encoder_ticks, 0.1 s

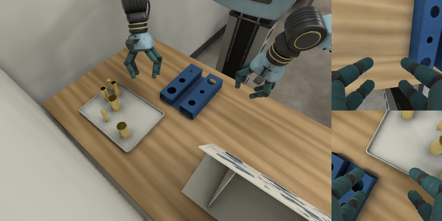R joints 69 49 -71 106 -105 70 -63, 530 -127 134, 30 33 -90, 48 -86 -16, 60, tips 19 -38 131, 19 38 131, -19 39 131, -19 -40 132. L joints 76 68 -77 128 -88 82 -32, 379 187 143, 0 -22 -98, -1 -98 22, 36, tips 19 27 132, 19 -26 131, -19 -26 131, -19 26 132. Torso joints 681. Base. Camera 840 243 594, -41 -38 -83, -64 77 -3
2831,2608,1242,3250,851,2848,1328,60,19,-38,131,19,38,131,-19,39,131,-19,-40,132,2912,2826,1173,3505,1047,2984,1687,36,19,27,132,19,-26,131,-19,-26,131,-19,26,132,681,0,0,2048

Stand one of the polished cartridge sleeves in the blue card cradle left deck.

2794,2616,1280,3134,922,2704,1027,54,19,-34,131,19,34,131,-19,34,131,-19,-36,132,2901,2956,1198,3520,1112,2974,1572,36,19,27,132,19,-26,131,-19,-26,131,-19,26,132,681,0,0,2048
